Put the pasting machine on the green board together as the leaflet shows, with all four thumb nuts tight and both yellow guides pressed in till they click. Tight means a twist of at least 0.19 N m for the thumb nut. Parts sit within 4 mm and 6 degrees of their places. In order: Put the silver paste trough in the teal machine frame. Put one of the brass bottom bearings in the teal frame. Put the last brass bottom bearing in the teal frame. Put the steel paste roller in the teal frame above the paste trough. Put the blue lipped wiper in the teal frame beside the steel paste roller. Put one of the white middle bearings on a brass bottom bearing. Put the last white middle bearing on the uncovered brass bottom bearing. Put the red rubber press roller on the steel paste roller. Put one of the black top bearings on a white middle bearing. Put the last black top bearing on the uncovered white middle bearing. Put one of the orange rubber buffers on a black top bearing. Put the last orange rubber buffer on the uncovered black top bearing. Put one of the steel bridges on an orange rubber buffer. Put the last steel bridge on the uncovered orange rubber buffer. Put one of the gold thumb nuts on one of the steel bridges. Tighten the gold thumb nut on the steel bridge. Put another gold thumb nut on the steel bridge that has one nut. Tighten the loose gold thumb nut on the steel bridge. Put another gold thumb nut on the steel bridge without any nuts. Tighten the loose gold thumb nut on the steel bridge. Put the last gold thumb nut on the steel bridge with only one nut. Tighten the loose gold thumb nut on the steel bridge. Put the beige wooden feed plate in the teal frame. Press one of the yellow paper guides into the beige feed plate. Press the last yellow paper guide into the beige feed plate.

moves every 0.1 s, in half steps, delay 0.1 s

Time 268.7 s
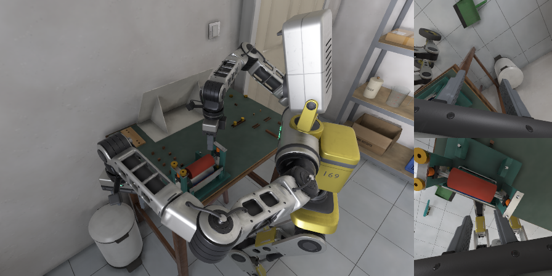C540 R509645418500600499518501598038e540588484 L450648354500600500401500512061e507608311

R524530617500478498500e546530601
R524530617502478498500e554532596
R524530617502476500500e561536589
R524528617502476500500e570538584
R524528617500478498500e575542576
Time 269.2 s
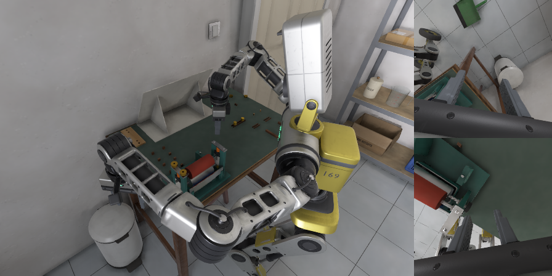C540 R515653450500600499496501600038e553596511 L450648354500600500401500512061e507608311

R522530617500478498500e579544569
R522530617502476500500e582544559
R524530617502476500500e585544549
R524528617502478500500e584542539
R524528617502478500500e581542531
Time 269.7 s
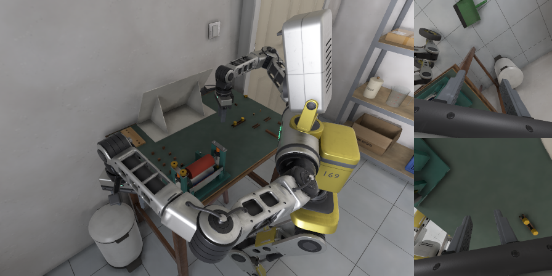C540 R521661482500600499475501597038e575608529 L450648354500600500401500512061e507608311

R522528617500476500500e576538522
R522530617500476500500
R522530617502476500500
R524528617502476500500
R524528617502478500500
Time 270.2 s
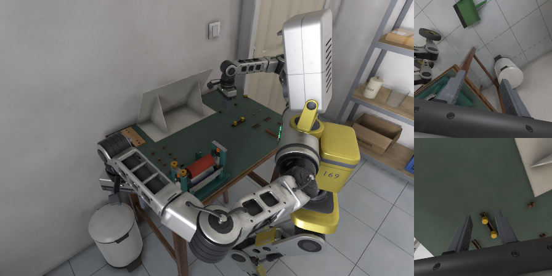C540 R526668510500600499456501590038e596618535 L450648354500600500401500512061e507608311

R522528617502478500500
R522528617502476500500
R522528617500476500500
R520528617500476500500
R520528617502476500500e492500499
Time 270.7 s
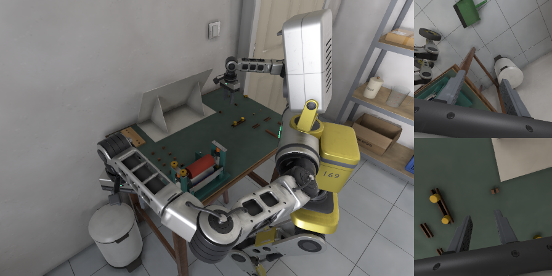C540 R534677545500600499436501577038e605624535 L450648354500600500401500512061e507608311

R520528617502476500500e482496500
R520528617502478502500e470494501
R518528615502478502500e456500501
R517524608502478500500e440504498
R513520586502482500500
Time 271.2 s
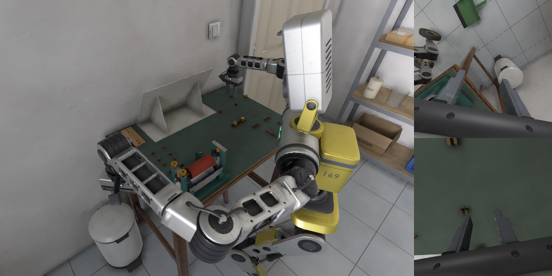C540 R540685577500600499421501562038e598624536 L450648354500600500401500512061e507608311

R506514563502488500500
R500506534502494502500
hold
R496498502
hold
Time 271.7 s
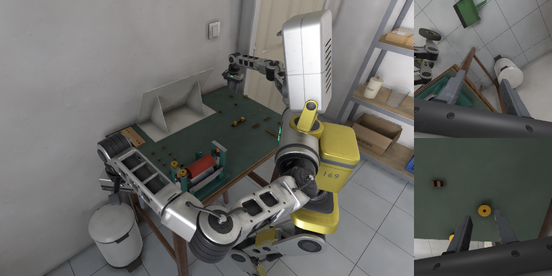C540 R543689591500600499416500554038e587626535 L450648354500600500401500512061e507608311

hold
R496520502502498500500
R494540501
R494544501
R498536500
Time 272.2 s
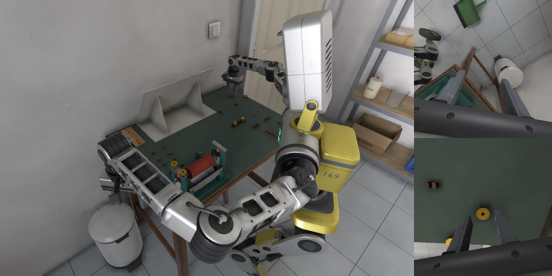C540 R542691591500600500415500553038e586627535 L450648354500600500401500512061e507608311

R500520500
R500506500
hold
R500500500
R500500500500500498462
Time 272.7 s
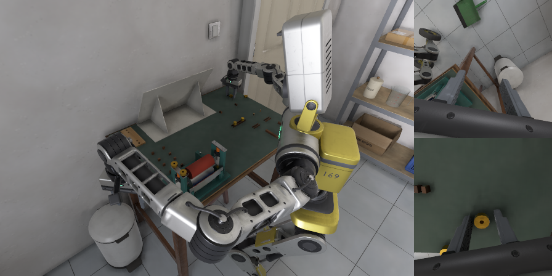C540 R541697591500600500415500553038e584630534 L450648354500600500401500512061e507608311

hold
R500500500500500500500
hold
hold
hold
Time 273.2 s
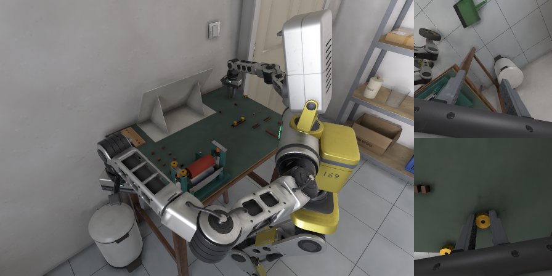C540 R541697591500600500415500553022e584630534 L450648354500600500401500512061e507608311

R498486484500492500500
R493474467500482500500
R490470445500470500500
R486474426500462500500
R483474416500454500500
